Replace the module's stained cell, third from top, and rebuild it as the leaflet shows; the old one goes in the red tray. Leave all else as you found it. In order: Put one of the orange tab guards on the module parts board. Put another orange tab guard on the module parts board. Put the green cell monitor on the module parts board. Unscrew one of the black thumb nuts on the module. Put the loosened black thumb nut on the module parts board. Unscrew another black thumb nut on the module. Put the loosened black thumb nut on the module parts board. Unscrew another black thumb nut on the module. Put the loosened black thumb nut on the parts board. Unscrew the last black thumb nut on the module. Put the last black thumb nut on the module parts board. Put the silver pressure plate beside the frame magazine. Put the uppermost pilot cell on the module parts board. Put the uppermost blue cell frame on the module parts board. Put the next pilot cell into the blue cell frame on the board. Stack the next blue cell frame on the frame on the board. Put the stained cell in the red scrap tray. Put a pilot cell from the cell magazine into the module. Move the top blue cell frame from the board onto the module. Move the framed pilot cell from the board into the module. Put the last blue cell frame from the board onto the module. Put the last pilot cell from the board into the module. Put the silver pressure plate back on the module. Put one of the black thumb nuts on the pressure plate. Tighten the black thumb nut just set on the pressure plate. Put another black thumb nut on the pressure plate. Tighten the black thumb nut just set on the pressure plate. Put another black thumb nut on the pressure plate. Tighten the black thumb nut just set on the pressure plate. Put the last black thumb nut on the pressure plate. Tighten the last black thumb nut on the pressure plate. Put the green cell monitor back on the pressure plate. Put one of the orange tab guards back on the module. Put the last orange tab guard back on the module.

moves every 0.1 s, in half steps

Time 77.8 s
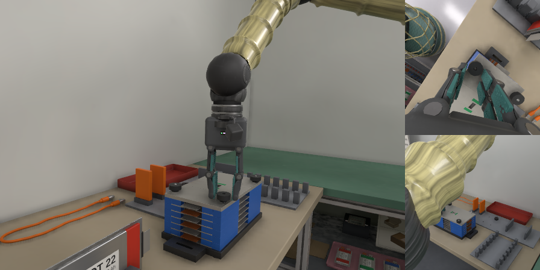C507 R513541387500600500401500517034e569409463

R511500474
R499498457e486504469
R497500446e483510464
R494500450e484510466
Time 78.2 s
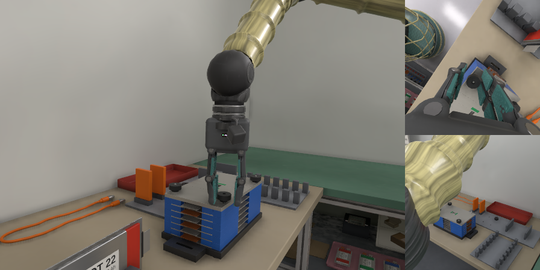C507 R513541378500600500402500517035e567409457

R488498469
R483498494
R489500522
R500500539
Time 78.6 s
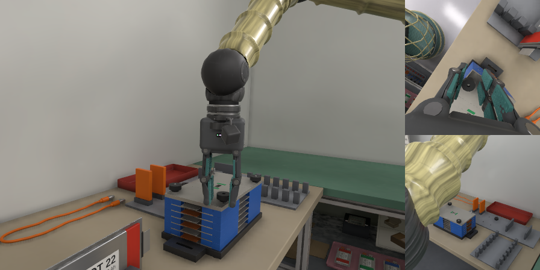C507 R511541379501600500402501517035e566411456

R509500528
R511500508
hold
hold
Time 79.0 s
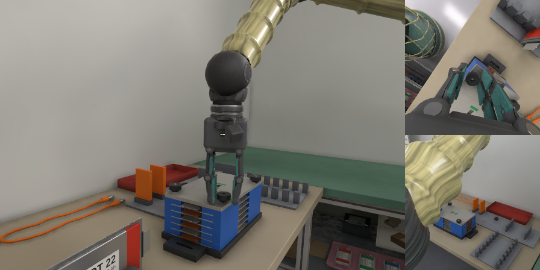C507 R512541381500600500401500517034e567409458

hold
R500500500500500500487
R500500500
hold
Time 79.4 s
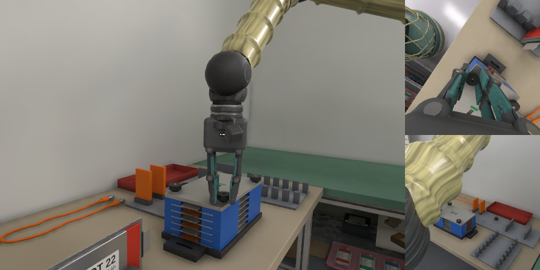C507 R512541381500600500402500517025e567409458

hold
R502498500500476500500e500514512
R502500500500434500495
R500502500498406500500e501528525
